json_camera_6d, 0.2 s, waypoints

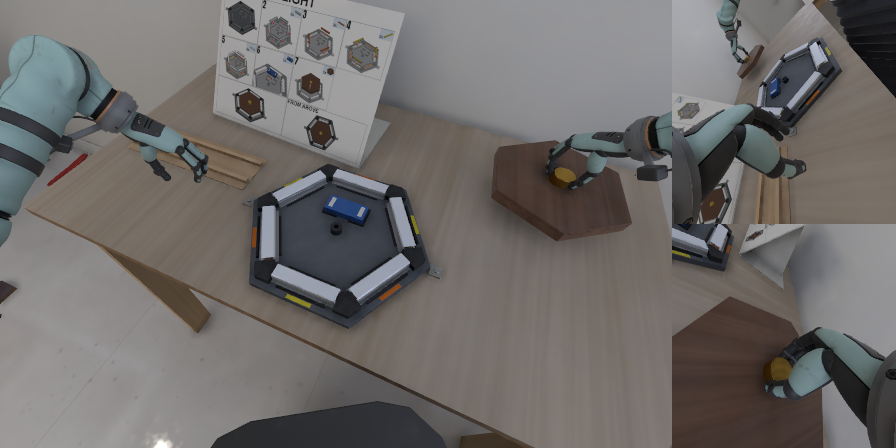R 420 -88 578, -1 58 81, -51 -70 50, 30, tips 13 18 104, 17 60 105, 3 60 105. L -272 -86 550, -2 59 81, -100 1 -3, 41, tips 13 -12 105, 17 -66 105, 3 -67 105. Base. Head -8 46. Camera 498, 2 -59 -81
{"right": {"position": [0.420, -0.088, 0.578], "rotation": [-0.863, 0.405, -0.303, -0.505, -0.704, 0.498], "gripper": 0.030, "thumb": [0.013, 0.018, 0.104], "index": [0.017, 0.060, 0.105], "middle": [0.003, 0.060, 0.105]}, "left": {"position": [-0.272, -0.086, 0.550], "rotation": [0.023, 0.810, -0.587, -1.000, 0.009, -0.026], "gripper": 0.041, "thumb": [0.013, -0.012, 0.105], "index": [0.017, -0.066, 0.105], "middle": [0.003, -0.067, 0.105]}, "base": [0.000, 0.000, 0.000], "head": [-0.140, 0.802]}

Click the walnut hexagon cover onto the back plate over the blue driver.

{"right": {"position": [0.387, -0.085, 0.568], "rotation": [-0.859, 0.406, -0.311, -0.511, -0.702, 0.495], "gripper": 0.015, "thumb": [0.015, 0.044, 0.096], "index": [0.017, 0.042, 0.100], "middle": [0.003, 0.052, 0.103]}, "left": {"position": [-0.272, -0.086, 0.550], "rotation": [0.030, 0.810, -0.586, -0.999, 0.014, -0.032], "gripper": 0.041, "thumb": [0.013, -0.012, 0.105], "index": [0.018, -0.066, 0.105], "middle": [0.003, -0.067, 0.106]}, "base": [0.000, 0.000, 0.001], "head": [-0.134, 0.802]}
